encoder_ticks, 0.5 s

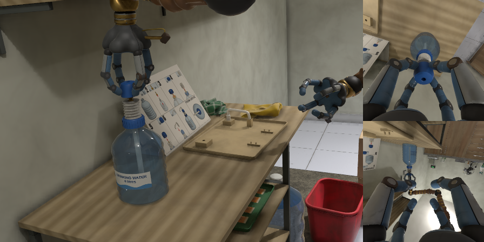R joints -64 -47 24 102 146 -48 172, 323 -59 165, 28 96 3, -76 20 62, 60, tips 0 -40 179, 40 0 179, 0 39 179, -40 0 179. L joints 74 73 -88 101 70 -90 5, 660 501 348, 11 1 -99, -93 34 -10, 47, tips 0 33 178, 32 0 178, 0 -33 178, -34 0 178. Torso joints 558. Camera -125 1329 615, 56 -76 -32, -82 -56 -10
1315,1515,2322,3205,3711,1500,4010,60,0,-40,179,40,0,179,0,39,179,-40,0,179,2889,2877,1049,3193,2849,1027,2110,47,0,33,178,32,0,178,0,-33,178,-34,0,178,558

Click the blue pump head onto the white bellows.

1314,1515,2322,3205,3711,1501,4011,60,0,-40,179,40,1,179,0,39,179,-40,0,179,2888,2871,1043,3189,2842,1032,2108,32,0,8,165,-3,-3,158,2,3,158,2,3,157,558
